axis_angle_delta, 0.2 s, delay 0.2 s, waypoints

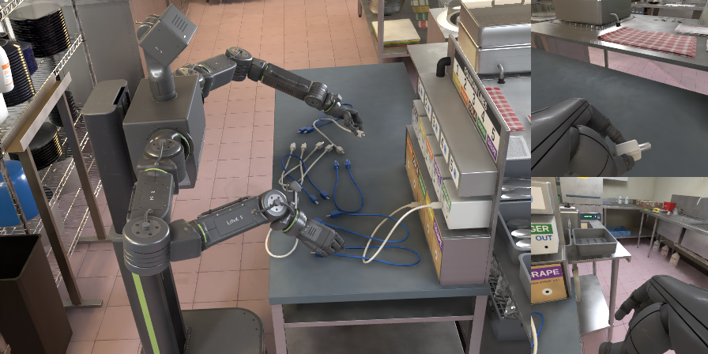R 469 -334 212, 37 44 -82, 77 -64 0, 18, tips 12 18 105, 13 60 105, 6 37 62, -8 34 55, -18 33 50. L 605 424 75, 37 -50 -78, -69 -71 14, 3, tips 12 -29 104, 13 -52 105, 5 -38 53, -9 -36 47, -18 -35 43. Base. Camera 411 -1484 1178, -6 83 -55, 100 2 -9

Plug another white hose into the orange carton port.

right position: 0.0 0.0 0.0; rotation: -0.60 0.20 -0.78 0.3; gripper: 1.6; thumb: 0.1 0.1 -0.1; index: 0.0 0.0 0.0; middle: 0.0 0.0 0.0; ring: 0.0 0.0 0.0; little: 0.0 0.0 0.0
left position: 1.4 -4.5 -0.2; rotation: -0.53 0.30 0.80 11.3; gripper: 0.0; thumb: 0.8 -3.6 -2.2; index: 0.9 3.9 -2.7; middle: 0.0 0.0 0.0; ring: 0.1 0.1 0.1; little: 0.0 0.0 0.0
base: 0.0 0.0 0.0
